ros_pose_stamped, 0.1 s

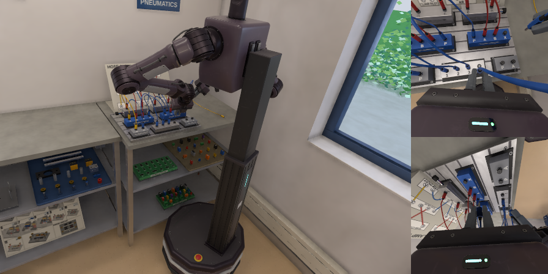R 350 -169 1014, 48 42 -77, -79 59 -17, 13. L 319 -16 973, 49 -31 -82, -54 -84 0, 13. Base. Camera -481 1031 1612, 43 -75 -51, -82 -56 14
right_pose: {position: {x: 0.3501, y: -0.1687, z: 1.0144}, orientation: {x: -0.447, y: 0.828, z: 0.078, w: 0.330}}
right_gripper: {position: 0.0127}
left_pose: {position: {x: 0.3189, y: -0.0161, z: 0.9728}, orientation: {x: 0.915, y: -0.267, z: 0.290, w: 0.086}}
left_gripper: {position: 0.0125}
base: {forward: 0.0000, left: 0.0000, turn_left: 0.000}

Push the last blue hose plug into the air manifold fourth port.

right_pose: {position: {x: 0.3293, y: -0.1387, z: 0.9893}, orientation: {x: -0.432, y: 0.846, z: 0.117, w: 0.288}}
right_gripper: {position: 0.0069}
left_pose: {position: {x: 0.3151, y: -0.0078, z: 0.9704}, orientation: {x: 0.917, y: -0.260, z: 0.291, w: 0.082}}
left_gripper: {position: 0.0000}
